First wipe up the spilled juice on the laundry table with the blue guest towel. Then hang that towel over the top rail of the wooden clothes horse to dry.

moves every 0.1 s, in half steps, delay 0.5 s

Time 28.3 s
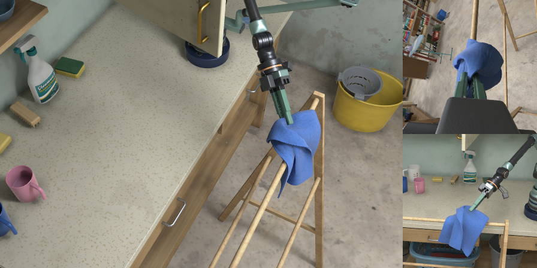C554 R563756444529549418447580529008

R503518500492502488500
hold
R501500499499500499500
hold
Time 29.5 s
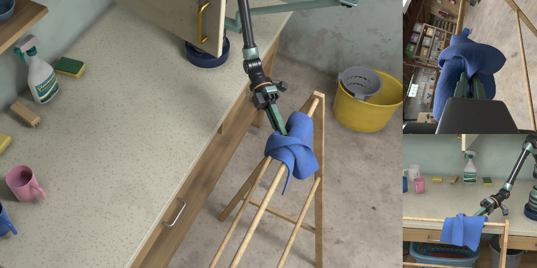C554 R563769444532527409469594517008

hold
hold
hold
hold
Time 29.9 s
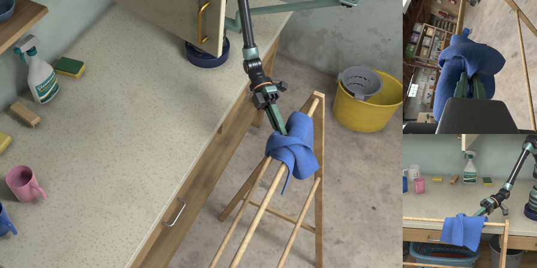C554 R563769444532527409469594517008

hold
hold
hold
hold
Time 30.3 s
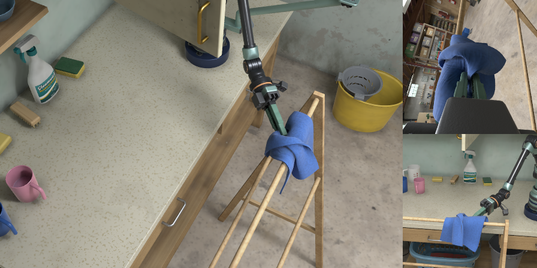C554 R563769444532527409469594517008

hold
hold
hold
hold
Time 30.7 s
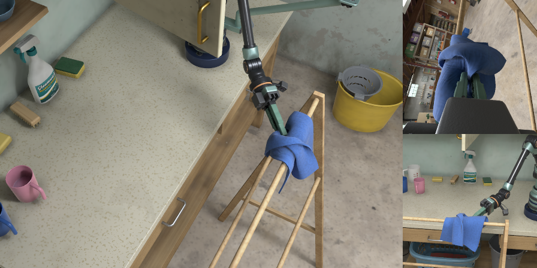C554 R563769444532527409469594517008

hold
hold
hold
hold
